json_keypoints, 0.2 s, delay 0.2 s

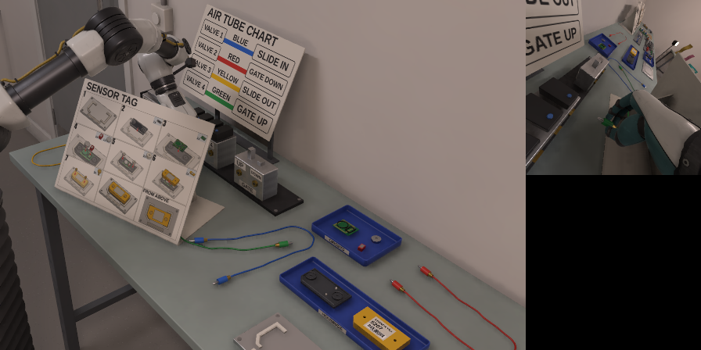R 397 -541 983, 2 -2 -100, -71 -71 0, 7, tips 15 35 124, 24 58 125, 6 57 125, -10 42 56, -22 42 51. Base. Camera -1101 -814 1858, 84 4 -54, 7 -100 4
{"arm": {"points": [395.0, -538.9, 1102.5, 406.7, -531.4, 982.5, 387.5, -550.6, 982.5], "thumb": [14.6, 35.4, 124.2], "index": [24.1, 58.2, 125.3], "middle": [5.9, 56.9, 124.9], "ring": [-10.3, 41.9, 56.0], "little": [-22.0, 42.1, 50.7]}, "base": [0.0, 0.0, 0.000]}

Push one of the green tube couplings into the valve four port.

{"arm": {"points": [393.1, -541.0, 1052.5, 401.8, -535.2, 932.5, 387.0, -548.6, 932.5], "thumb": [16.0, 52.5, 118.2], "index": [22.1, 48.2, 121.3], "middle": [5.4, 48.0, 120.7], "ring": [-10.6, 42.2, 55.9], "little": [-21.6, 42.1, 50.5]}, "base": [0.0, 0.1, 0.000]}
